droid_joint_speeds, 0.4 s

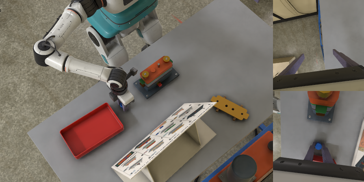R joints 122 66 -123 103 -79 84 -54, 438 -372 934, 0 0 -100, 100 -5 0, 27. L joints -35 134 26 72 129 -86 4, 494 453 1059, 0 0 -100, 0 -100 0, 128. Torso joints 331. Base. Camera 1082 -727 2562, -36 24 -90, 65 76 -6

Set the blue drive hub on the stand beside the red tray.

[-0.02, 0.00, 0.01, 0.00, -0.01, -0.01, 0.00, 0.66, 0.00, 0.00, 0.00, 0.00, 0.00, 0.00, 0.00, 0.00, -0.002, 0.000, 0.000, 0.000]
